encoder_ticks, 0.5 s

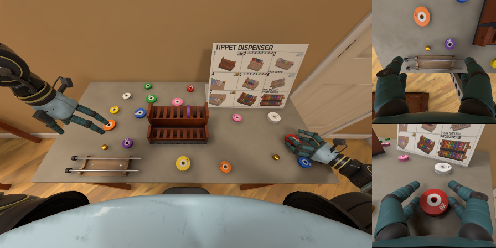R joints 130 134 -141 89 141 -55 -9, 365 -498 27, 81 47 -34, 50 -87 0, 53, tips 19 -34 131, 19 35 131, -19 36 131, -19 -36 131. L joints 22 106 -14 132 -73 87 -53, 329 340 191, 0 0 -100, 0 -100 0, 112, tips 19 66 131, 19 -66 131, -19 -66 131, -19 66 131. Torso joints 706. Base. Head 0 58. Camera 120 0 542, 53 0 -85, 0 -100 0
3524,3574,439,3060,3651,1427,1941,53,19,-34,131,19,35,131,-19,36,131,-19,-36,131,2303,3254,1894,3553,1223,3039,1444,112,19,66,131,19,-66,131,-19,-66,131,-19,66,131,706,0,0,2048,2049,2709

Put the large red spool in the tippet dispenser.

3474,3572,499,3112,3650,1433,1985,54,19,-35,131,19,35,131,-19,35,131,-19,-35,131,2302,3253,1895,3553,1222,3039,1444,112,19,66,131,19,-66,131,-19,-66,131,-19,66,131,706,0,0,2048,2049,2709
